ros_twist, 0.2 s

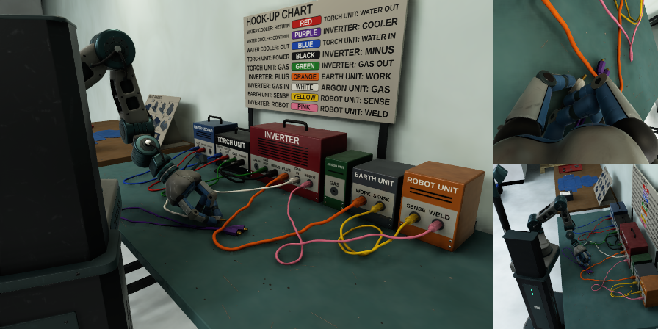R 117 -333 16, -45 -61 -65, -80 60 0, 16, tips 0 -14 157, -12 0 129, 0 21 158, 24 0 97. Base. Camera -663 -192 391, 92 -28 -28, -30 -95 -2

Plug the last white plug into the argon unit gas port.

twist: {linear: {x: 0.000, y: 0.000, z: 0.000}, angular: {x: 0.00, y: 0.00, z: 0.00}}
gripper: {position: 0.014}
thumb: {thumb_x: 0.000, thumb_y: -0.027, thumb_z: 0.000}
index: {index_x: 0.000, index_y: 0.000, index_z: 0.000}
middle: {middle_x: 0.000, middle_y: -0.006, middle_z: 0.008}
ring: {ring_x: 0.000, ring_y: 0.000, ring_z: 0.000}
cmd_vel: {linear: {x: 0.000, y: 0.000}, angular: {z: 0.00}}
